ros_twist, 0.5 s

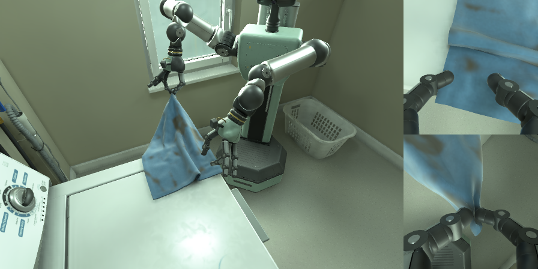R 560 -321 1016, 37 2 -93, 3 -100 -1, 1, tips 0 -7 142, 23 103 128, 0 12 143, -23 103 129. L 826 -52 971, 52 -39 -76, -60 -80 -1, 37, tips 0 28 145, 23 -102 129, 0 -27 147, -23 -103 129. Camera 1307 128 1537, -68 -29 -67, -37 93 -3

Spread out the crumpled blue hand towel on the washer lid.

right_twist: {linear: {x: 0.000, y: 0.000, z: 0.000}, angular: {x: 0.00, y: 0.00, z: 0.00}}
right_gripper: {position: 0.000}
right_thumb: {thumb_x: 0.000, thumb_y: 0.000, thumb_z: 0.000}
right_index: {index_x: 0.000, index_y: 0.000, index_z: 0.000}
right_middle: {middle_x: 0.000, middle_y: 0.000, middle_z: 0.000}
right_ring: {ring_x: 0.000, ring_y: 0.000, ring_z: 0.000}
left_twist: {linear: {x: -0.004, y: 0.011, z: -0.035}, angular: {x: 0.11, y: 0.10, z: -0.05}}
left_gripper: {position: 0.036}
left_thumb: {thumb_x: 0.000, thumb_y: 0.000, thumb_z: 0.000}
left_index: {index_x: 0.000, index_y: 0.000, index_z: 0.000}
left_middle: {middle_x: 0.000, middle_y: 0.000, middle_z: 0.000}
left_ring: {ring_x: 0.000, ring_y: 0.000, ring_z: 0.000}
